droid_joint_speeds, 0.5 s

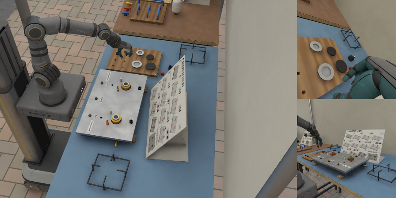R joints 12 -9 42 118 4 32 4, 409 224 110, 0 0 -100, 90 43 0, 16, tips 13 19 104, 13 60 106, 6 37 63. Torso joints 461. Base. Camera 713 -1008 1229, -9 65 -76, 98 17 3

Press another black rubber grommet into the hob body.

[-0.11, 0.25, 0.51, -0.03, -0.62, -0.12, 0.66, 0.78, 0.000, -0.002, 0.000, 0.002, 0.002, 0.000, 0.000, 0.000, 0.000, 0.000, 0.000, 0.000, 0.000]
